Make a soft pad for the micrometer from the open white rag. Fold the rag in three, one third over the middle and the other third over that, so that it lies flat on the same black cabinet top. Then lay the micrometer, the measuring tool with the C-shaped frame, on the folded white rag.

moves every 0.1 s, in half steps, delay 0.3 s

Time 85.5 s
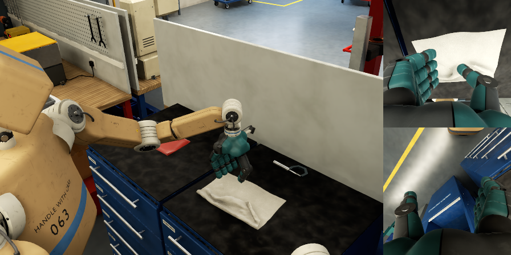C531 R547705354500600499507501600156t500404681i543593684m514593684r486593684l457593684e468668349 L528727540500600499569500427051t500540680i543464683m514464683r486464683l457464683e446680541

L491498507500466500500
L493498508500466500500
L493498508500466500500
L493498508500464500500
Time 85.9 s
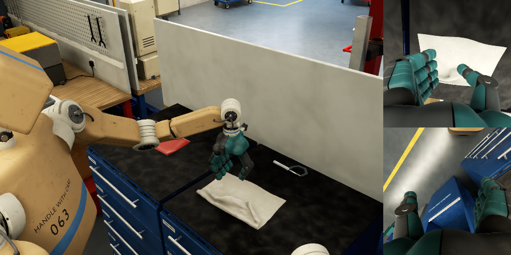C531 R547705354500600499507501600156t500404681i543593684m514593684r486593684l457593684e468668349 L527727542500600500585500448051t500540680i543464683m514464683r486464683l457464683e445680542

L493498508500464500500
L494496506500466500500
L493498508500466500500
L493498508501464498500
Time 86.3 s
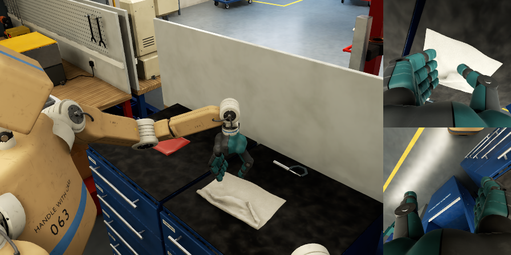C531 R547705354500600499507501600156t500404681i543593684m514593684r486593684l457593684e468668349 L526728544500600500596500472051t500540680i543464683m514464683r486464683l457464683e444680543

L493498508501464498500
L493498508500466500500
L493498508500466500500
L493498508500466500500
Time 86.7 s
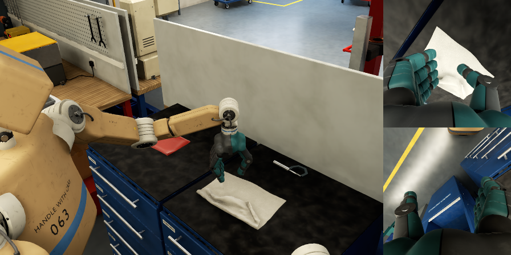C531 R547705354500600499507501600156t500404681i543593684m514593684r486593684l457593684e468668349 L525729546500600500600500499051t500540680i543464683m514464683r486464683l457464683e443679544

L493498508500466500500
L493498508500464500500
L493498508500464500500
L493498508500466500500
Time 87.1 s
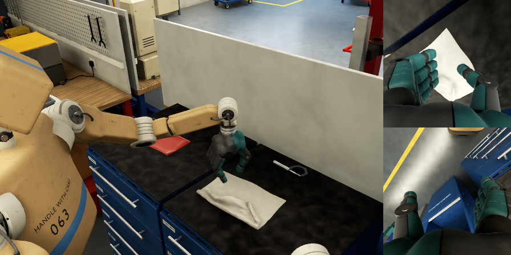C531 R547705354500600499507501600156t500404681i543593684m514593684r486593684l457593684e468668349 L525729548500600500597500525051t500540680i543464683m514464683r486464683l457464683e442679545

L494498506500466500500
L494496506501464498500
L493496508501466498500
L493498508500466500500
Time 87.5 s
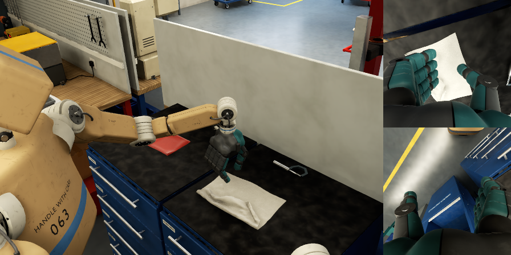C531 R547705354500600499507501600156t500404681i543593684m514593684r486593684l457593684e468668349 L524730550500600500587500550051t500540680i543464683m514464683r486464683l457464683e441678546

L493498508500464500500
L493498508500464500500
L491498507500466500500
L491498507500466500500
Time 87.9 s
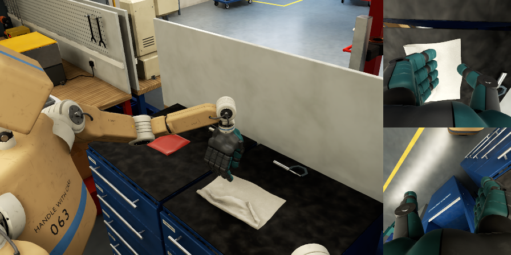C531 R547705354500600499507501600156t500404681i543593684m514593684r486593684l457593684e468668349 L523730552500600501573499569051t500540680i543464683m514464683r486464683l457464683e441678547

L493498508500464500500
L493498508500464500500
L493498508500466500500
L493498508500466500500
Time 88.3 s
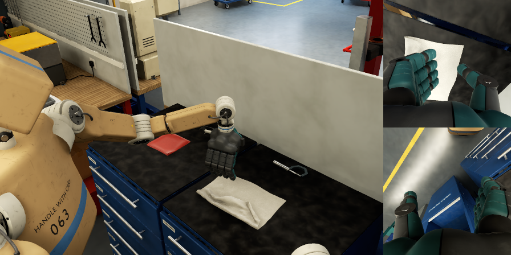C531 R547705354500600499507501600156t500404681i543593684m514593684r486593684l457593684e468668349 L522730554500600501549500587051t500540680i543464683m514464683r486464683l457464683e440677548

L493498508501466498500
L493498508501464498500
L493498508500464500500
L494500506498468499500
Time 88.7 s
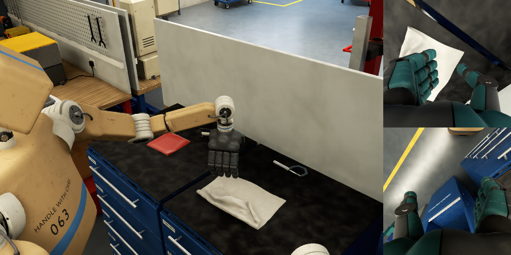C531 R547705354500600499507501600156t500404681i543593684m514593684r486593684l457593684e468668349 L522731556499600500524500597051t500540680i543464683m514464683r486464683l457464683e439677549

L495506504498474499500
L495518501500482500500
L496524500500492500500
L497516498
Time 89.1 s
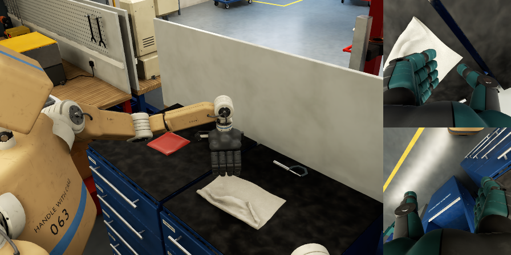C531 R547705354500600499507501600156t500404681i543593684m514593684r486593684l457593684e468668349 L521732558500600500501500600051t500540680i543464683m514464683r486464683l457464683e438676550

hold
L497496498
hold
hold
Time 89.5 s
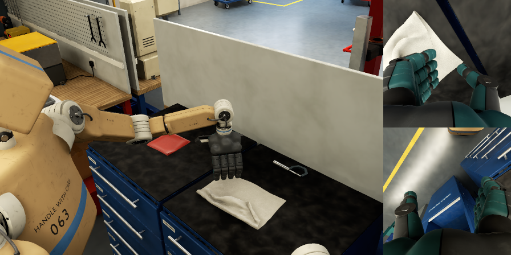C531 R547705354500600499507501600156t500404681i543593684m514593684r486593684l457593684e468668349 L521737558500600500490500599051t500540680i543464683m514464683r486464683l457464683e438678548

L496500500498500499500
L493504500
L492506502498498499500
L493506500
L493506500
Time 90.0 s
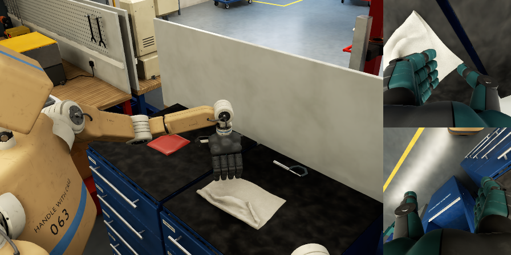C531 R547705354500600499507501600156t500404681i543593684m514593684r486593684l457593684e468668349 L521737558500600500490500600051t500540680i543464683m514464683r486464683l457464683e438678549

L493506500
L496506500
L497506498
L497506498
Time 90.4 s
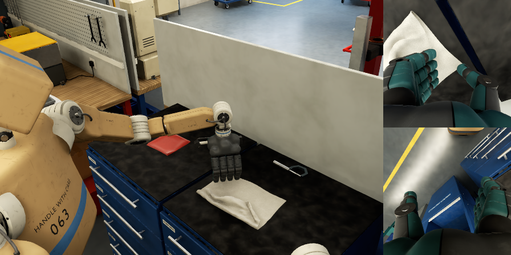C531 R547705354500600499507501600156t500404681i543593684m514593684r486593684l457593684e468668349 L520739559500600498489502599051t500540680i543464683m514464683r486464683l457464683e437679549

L497506498
L497508498
L497506498
L497506498
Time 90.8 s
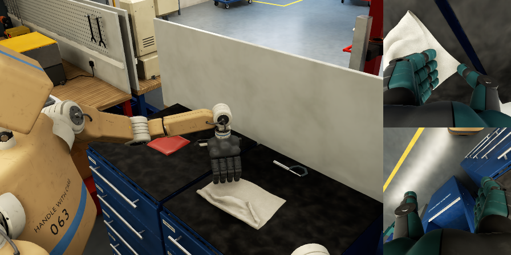C531 R547705354500600499507501600156t500404681i543593684m514593684r486593684l457593684e468668349 L520742559500600499489501599051t500540680i543464683m514464683r486464683l457464683e436679548

L497496498
hold
L497496498
hold
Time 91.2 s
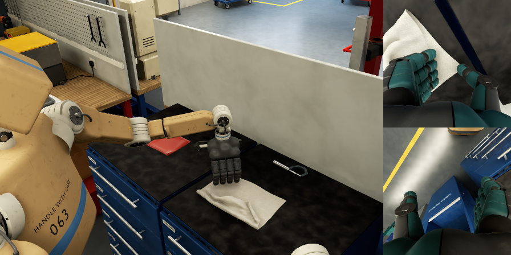C531 R546705354500600499507501600156t500404681i543593684m514593684r486593684l457593684e468668349 L520743559500600499489501599050t500539680i543464683m514464683r486464683l457464683e437680548

hold
hold
L498498496
L498500496500502500500
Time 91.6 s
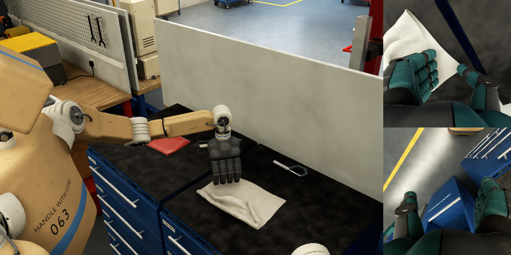C531 R547705354500600499507501600156t500404681i543593684m514593684r486593684l457593684e468668350 L520743559500600499489501599050t500540680i543464683m514464683r486464683l457464683e437680548

L499500495
hold
L498502496t500497500i500501500m500501500r500501500l500501500
L497502494t500489497i500504499m500504499r500504499l500504499
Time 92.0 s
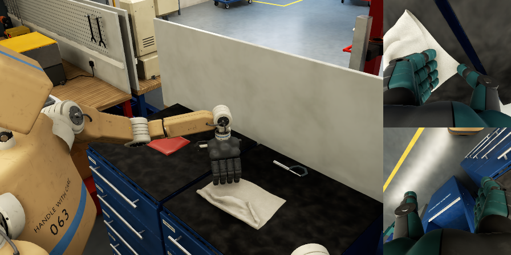C531 R546705354500600499507501600156t500404681i543593684m514593684r486593684l457593684e468668349 L520743559500600499490501599051t500540680i543464683m514464683r486464683l457464683e437680548

L496502491t500481495i500508498m500508498r500508498l500508498
L496502491t500476493i500510498m500510498r500510498l500510498
L498500492t500480494i500509498m500509498r500509498l500509498
L497500494t500485496i500509499m500509499r500509499l500509499
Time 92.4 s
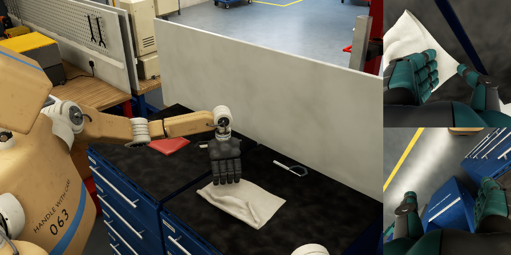C531 R546705354500600499507501600156t500404681i543593684m514593684r486593684l457593684e468668349 L520743559500600499490501600048t500538680i543465683m514465683r486465683l457465683e437680547

L497500494t500489497i500508499m500508499r500508499l500508499
L495500492i500507500m500507500r500507500l500507500
L495500492t500493499i500506500m500506500r500506500l500506500
L495502492i500505500m500505500r500505500l500505500
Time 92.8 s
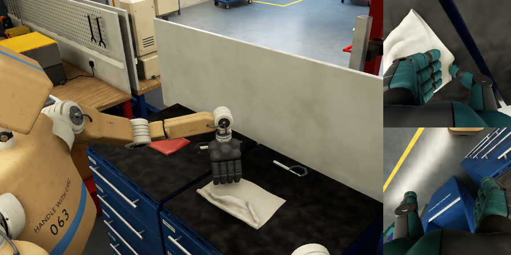C531 R547705354500600499507501600156t500404681i543593684m514593684r486593684l457593684e468668349 L520744557500600498490501600016t500517674i543475681m514475681r486475681l457475681e437681547

L497502494t500495500i500505500m500505500r500505500l500505500
L497502494t500495500i500504500m500504500r500504500l500504500
L497502494t500495499i500504500m500504500r500504500l500504500
L495502492t500495499i500504500m500504500r500504500l500504500
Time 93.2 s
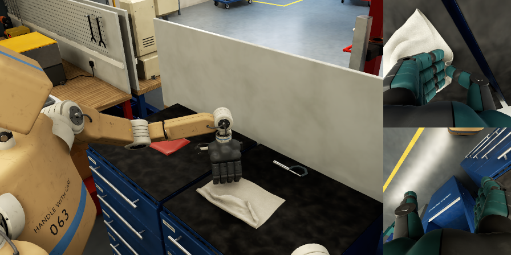C531 R546705354500600499507501600156t500404681i543593684m514593684r486593684l457593684e468668349 L520744556500600498490502600000t500509672i543483680m514483680r486483680l457483680e437682546

L496504491t500494499i500504500m500504500r500504500l500504500
L496504491i500504500m500504500r500504500l500504500
L496504491t500493497i500504499m500504499r500504499l500504499
L496504491t500492497i500505499m500505499r500505499l500505499
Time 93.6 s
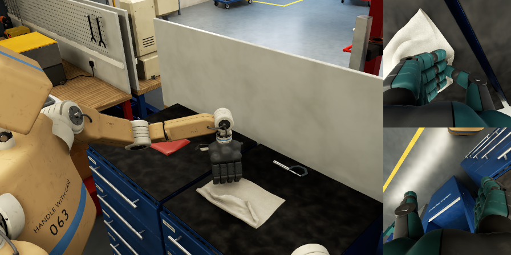C531 R547705354500600499507501600156t500404681i543593684m514593684r486593684l457593684e468668350 L520744554500600499490501600000t500506673i543488680m514488680r486488680l457488680e437682546

L496502491t500491497
hold
Li500505498r500505498
Lt500490495m500505498l500506498
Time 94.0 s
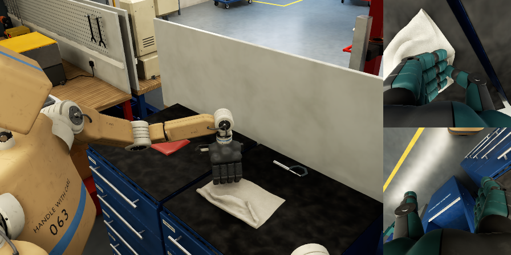C531 R546705354500600499507501600156t500404681i543593684m514593684r486593684l457593684e468668350 L521744553500600499490501600000t500506674i543489681m514489681r486489681l457489681e438682545

Li500506498m500506498r500506498
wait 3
L492498493501506498500
L489492491501514498500
L485484486501520498500t500490496
L482476483501526498500
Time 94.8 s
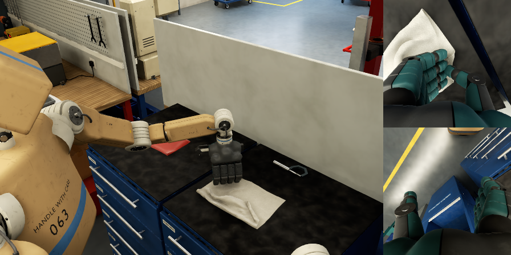C531 R547705354500600499507501600156t500404681i543593684m514593684r486593684l457593684e468668349 L521744553500600499490501600000t500506675i543490681m514490681r486490681l457490681e438683545

L481470482503532499500
L479468481503534499500t500489495
L478472478500534500500r500507498
L478478478500534500500i500507498m500507498l500507498
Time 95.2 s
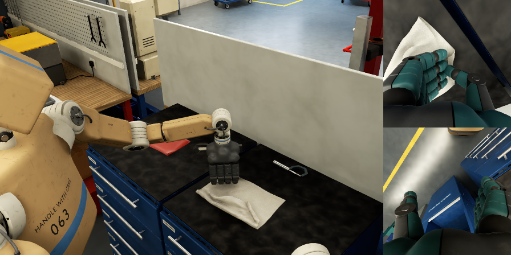C531 R547705354500600499507501600156t500404681i543593684m514593684r486593684l457593684e468668349 L518741550500600499505501600000t500506675i543490682m514490682r486489682l457490682e435683546

L478486475500536500500
L474494473500534500500
L473502470500534500500r500507497
L473504470500534500500t500488494i500507497m500507497l500507497
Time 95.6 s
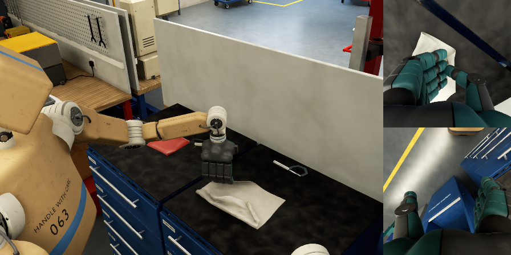C531 R546705354500600499507501600156t500404681i543593684m514593684r486593684l457593684e468668349 L515737546501600500527500596000t500506675i543489682m514489682r486489682l457489682e431683548

L473506470500532500500
L477504472500530500500
L478504478499524502500
L484500484499516502500
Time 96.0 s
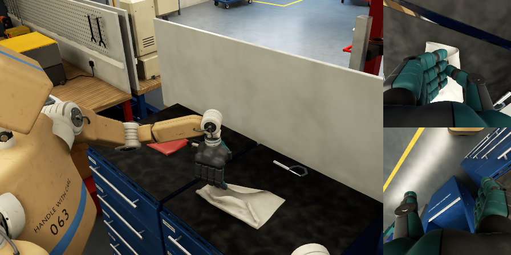C531 R547705354500600499507501600156t500404681i543593684m514593684r486593684l457593684e468668349 L510737540501600500554499584000t500506675i543490682m514490682r486490682l457490682e427685548

L491498492500508500500
hold
hold
L497496498
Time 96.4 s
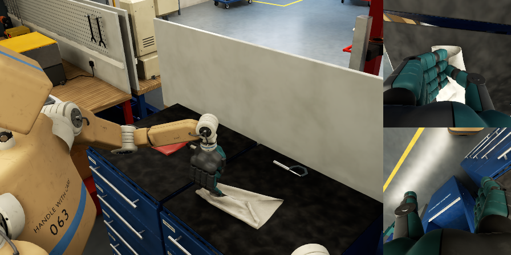C531 R547705354500600499507501600156t500404681i543593684m514593684r486593684l457593684e468668349 L506738536501600500568500573000t500506675i543490682m514490682r486490682l457490682e424688547

Lt500489495
Lt500496499i500502499m500502499r500502499l500502499
Lt500511503i500492501m500492501r500492501l500492501
Lt500521505i500486501m500486501r500486501l500486501
Lt500523505i500486501m500486501r500485501l500486501
Lt500517504r500491501
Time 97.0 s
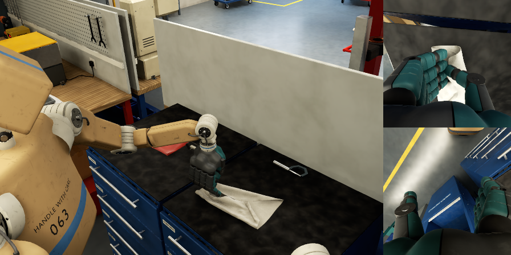C531 R547705354500600499507501600156t500404681i543593684m514593684r486593684l457593684e468668349 L505738535501600500569500572000t500506675i543490682m514490682r486490682l457490682e424688547

Lt500509501r500496500
Li500499500m500499500l500499500
Lt500503500i500498500m500498500r500498500l500498500
Lt500508500i500493500m500493500r500493500l500493500
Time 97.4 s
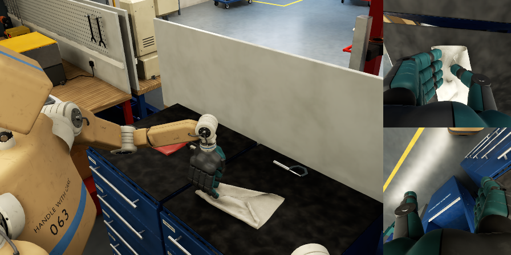C531 R547705354500600499507501600156t500404681i543593684m514593684r486593684l457593684e468668349 L505738535501600500569500572023t500524680i543476683m514476683r486476683l457476683e424688547

Lt500512500i500489500m500489500r500489500l500489500
hold
hold
hold
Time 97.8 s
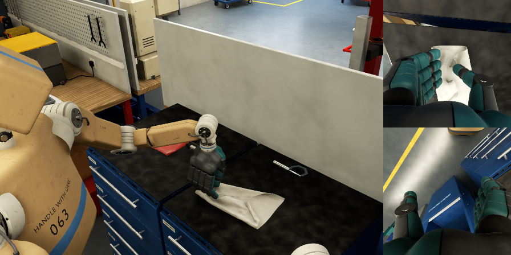C531 R547705354500600499507501600156t500404681i543593684m514593684r486593684l457593684e468668349 L505738535501600500569500572029t500528680i543474684m514474684r486474684l457474684e424688547

hold
hold
hold
L492492493498500499500
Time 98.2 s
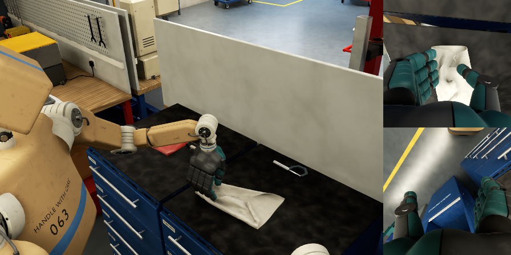C531 R547705354500600499507501600156t500404681i543593684m514593684r486593684l457593684e468668349 L505738535501600500569500572050t500540680i543464684m514464684r486464684l457464684e424688547

L487488490497500501500
L483484490495502501500
L481482489494502503500
L480484486492500505500
L479486485490500506500
L475490483490500506500
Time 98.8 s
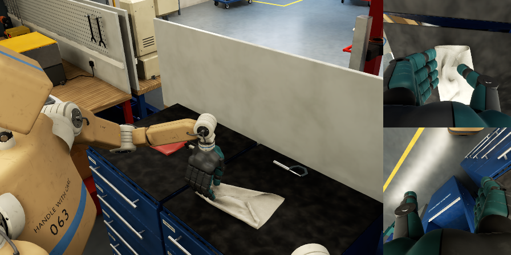C531 R547705354500600499507501600156t500404681i543593684m514593684r486593684l457593684e468668349 L504737534500600498570502572051t500540680i543464684m514464684r486464684l457464684e422687549

L473492482491500504500
L471494478492502505500
L466492475492502505500
L462490470
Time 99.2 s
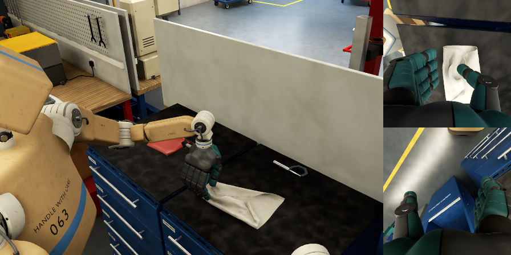C531 R547705354500600499507501600156t500404681i543593684m514593684r486593684l457593684e468668349 L499735531497600491570509571051t500540680i543464684m514464684r486464684l457464684e421685551

L462484470499500497500
L483464474506502490500
L511450481513506487500
L555462486512514488500
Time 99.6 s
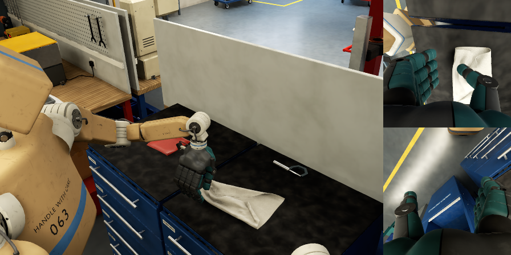C531 R547705354500600499507501600156t500404681i543593684m514593684r486593684l457593684e468668349 L493734526494599487570514570051t500540680i543464684m514464684r486464684l457464684e417684553

L591488487507522492500
L608502487505524496500
L608502487506524497500
L606500486508524495500
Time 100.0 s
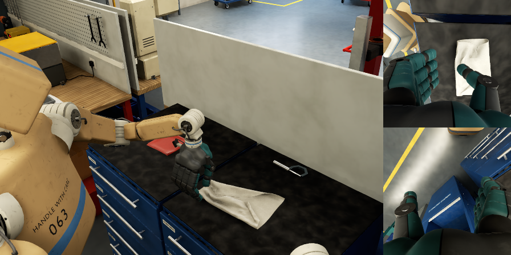C531 R546705354500600499507501600156t500404681i543593684m514593684r486593684l457593684e468668349 L496726522502600493574503567051t500540680i543464684m514464684r486464684l457464684e419685552

L604502485508526495500
L603502487506526497500
L605502488506524497500
L608504487506524497500
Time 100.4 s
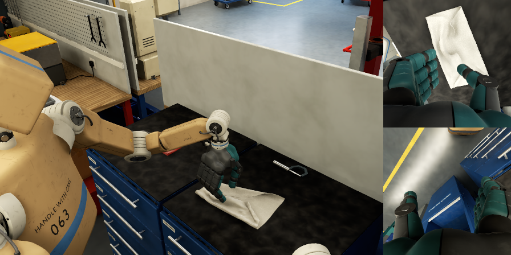C531 R547705354500600499507501600156t500404681i543593684m514593684r486593684l457593684e468668350 L520728520503600496585500553051t500540680i543464684m514464684r486464684l457464684e440689536

L606504486506524497500
L593502488505522496500
L576502489504518498500
L553506492503514499500
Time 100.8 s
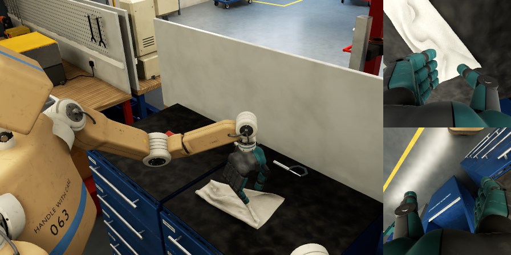C531 R547705354501600499507501600156t500404681i543593684m514593684r486593684l457593684e468668349 L543730517502600498593498536051t500540680i543464684m514464684r486464684l457464684e459683522

L529510494503508502500
L511514497502504504500
L500508496
hold
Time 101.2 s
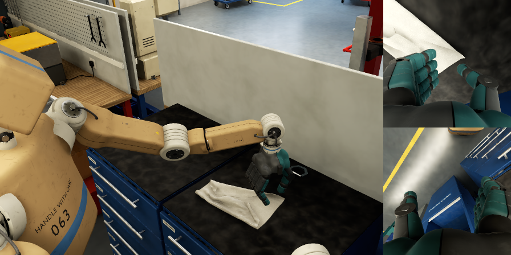C531 R547705354500600499507501600156t500404681i543593684m514593684r486593684l457593684e468668349 L560731515501600499597499523051t500540680i543464684m514464684r486464684l457464684e475667510

L488494497501500498500
L486494496
hold
hold
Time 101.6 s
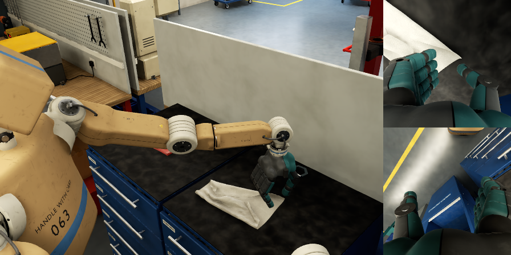C531 R547705354500600499507501600156t500404681i543593684m514593684r486593684l457593684e468668349 L564734515498600500598502521051t500540680i543464684m514464684r486464684l457464684e481659505

R497502498 L486492496
R497508498e510496506 Le510490492
R494516499e510506506 L486490496e509502493
R494524499e510514506 Le509510496
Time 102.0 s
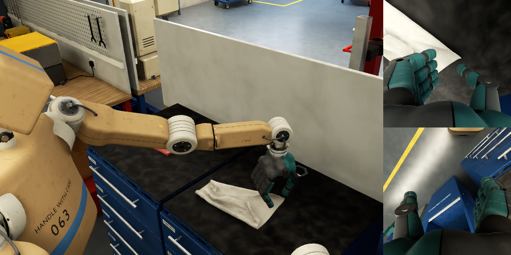C531 R547705354500600499507501600156t500404681i543593684m514593684r486593684l457593684e468668349 L564734515499600500598501521051t500540680i543464684m514464684r486464684l457464684e481658505

R497528498e510516506 Le510510494
R497532498e510520506 Le512512495
R497534498e510524506 Le513512494
R497534498e509524505 Le514510492
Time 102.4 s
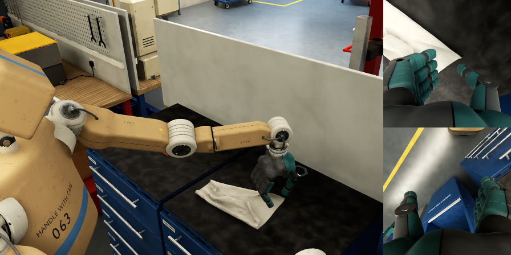C531 R546708354500600499507501600156t500404681i543593684m514593684r486593684l457593684e468672349 L563734515499600500598501521051t500540680i543464684m514464684r486464684l457464684e480663507

R497534498e509522505 L492496498e514506492
R497530498e509520505 Le515502490
R495526497e509516505 Le515498490
R494518499e509508505 Le514492488
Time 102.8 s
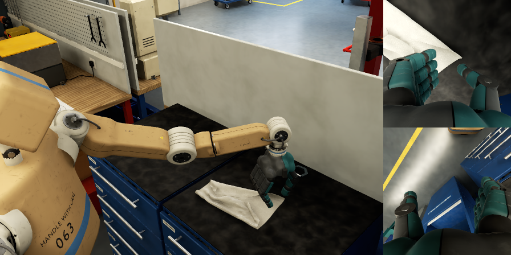C531 R547716354500600499507501600156t500404681i543593684m514593684r486593684l457593684e468680349 L563734515499600500598501521051t500540680i543464684m514464684r486464684l457464684e479672508

R496510500e509498505 L492496498
L492496498
R497498498
hold
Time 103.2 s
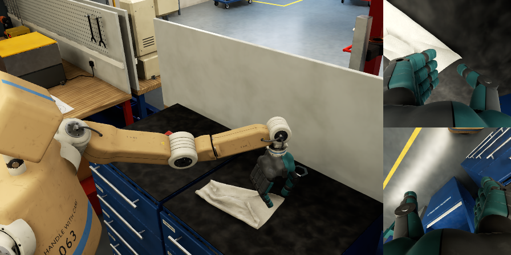C531 R547723354500600499507501600156t500404681i543593684m514593684r486593684l457593684e468687349 L563734515499600500598501521051t500540680i543464684m514464684r486464684l457464684e480677509

hold
L494496499500494500500t500499500
L495498501500488500500t500498500i500502500m500502500r500502500l500502500
L495500504500480500500t500496500
